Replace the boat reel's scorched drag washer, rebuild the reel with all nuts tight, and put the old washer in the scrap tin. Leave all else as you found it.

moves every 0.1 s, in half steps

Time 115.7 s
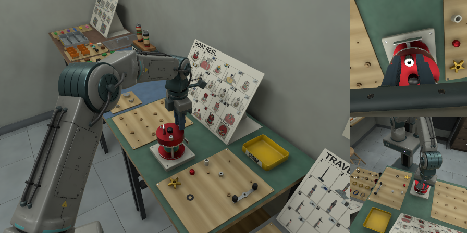C537 R496654438500600500533500406025e453567366

R501500497500612500500
R501500497500612500500
R498500501500610500500
R500500500500610500500
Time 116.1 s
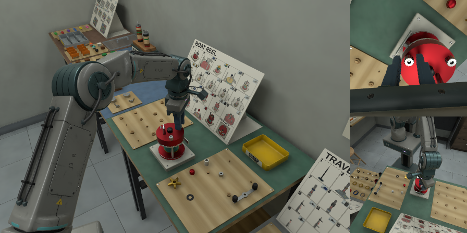C537 R495654438500600500457500410025e449569368

R500500500499604498500
R500500500500568500500
R500498500500526500500
hold
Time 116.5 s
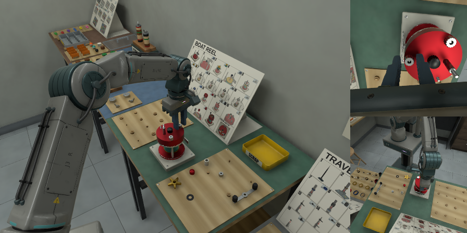C537 R496654438500600500425500434025e446570370

hold
R500500500500500500475
R500500500
hold
hold
